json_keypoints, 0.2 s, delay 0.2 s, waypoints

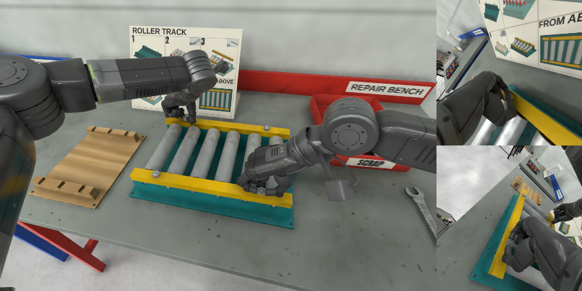R 415 -12 69, 0 0 -100, 3 100 0, 5, tips 18 32 106, 18 60 108, 6 44 72, -10 40 64, -21 39 58. L 636 234 68, 0 0 -100, -53 -85 0, 5, tips 18 -32 106, 18 -59 108, 6 -44 72, -10 -40 63, -21 -39 58. Base. Camera 160 18 463, 69 16 -70, 20 -98 -3
{"right": {"points": [415.2, -12.1, 189.5, 414.7, -24.4, 69.4, 415.5, 0.7, 69.5], "thumb": [17.6, 32.1, 105.9], "index": [18.1, 60.5, 107.9], "middle": [6.5, 43.9, 72.3], "ring": [-10.1, 40.5, 63.9], "little": [-21.5, 39.3, 57.6]}, "left": {"points": [636.2, 234.0, 188.4, 629.8, 223.3, 68.4, 642.8, 244.1, 68.4], "thumb": [17.7, -31.9, 106.1], "index": [18.2, -59.1, 107.8], "middle": [6.5, -43.7, 71.6], "ring": [-9.6, -40.2, 63.5], "little": [-20.8, -39.2, 57.9]}, "base": [0.0, 0.0, 0.000]}

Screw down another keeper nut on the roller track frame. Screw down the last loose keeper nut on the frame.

{"right": {"points": [415.9, -13.1, 189.4, 411.9, -22.2, 69.4, 419.0, -3.5, 69.4], "thumb": [17.7, 37.2, 103.8], "index": [19.1, 53.2, 104.8], "middle": [6.5, 43.9, 68.3], "ring": [-10.0, 40.5, 59.7], "little": [-20.6, 39.8, 54.9]}, "left": {"points": [636.6, 233.8, 189.2, 628.5, 227.4, 69.2, 644.0, 240.0, 69.2], "thumb": [17.5, -35.9, 103.7], "index": [19.1, -51.2, 105.0], "middle": [6.5, -43.8, 67.3], "ring": [-9.6, -40.1, 59.4], "little": [-20.5, -39.2, 55.4]}, "base": [0.0, -0.1, -0.001]}
